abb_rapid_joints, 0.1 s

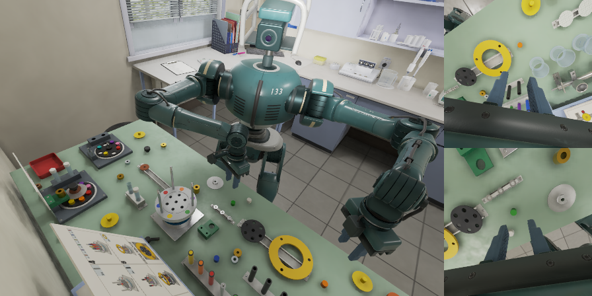R joints 94 20 -98 115 -90 82 135, 339 -14 130, 0 1 -100, -64 -77 0, 33. L joints 107 48 -100 77 100 -94 -37, 538 324 240, 1 1 -100, 91 42 1, 33. Torso joints 386. Base. Camera 888 78 739, -75 -19 -63, -30 95 7
T_ROB_R: MoveAbsJ [93.8,19.6,-98.1,115.5,-89.6,81.9,135.4], vmax, fine, tool0;
T_ROB_R: g_MoveTo 33.4;
T_ROB_L: MoveAbsJ [106.5,48.0,-100.1,76.9,99.6,-94.4,-36.7], vmax, fine, tool0;
T_ROB_L: g_MoveTo 33.4;
Set_torso [385.8];
Set_base [0.0,0.0,0.0];

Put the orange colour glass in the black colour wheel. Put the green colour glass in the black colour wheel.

T_ROB_R: MoveAbsJ [93.8,19.7,-98.1,115.6,-89.6,81.9,135.4], vmax, fine, tool0;
T_ROB_L: MoveAbsJ [106.6,47.9,-100.2,76.9,99.6,-94.5,-36.6], vmax, fine, tool0;
Set_base [0.1,10.2,1.1];
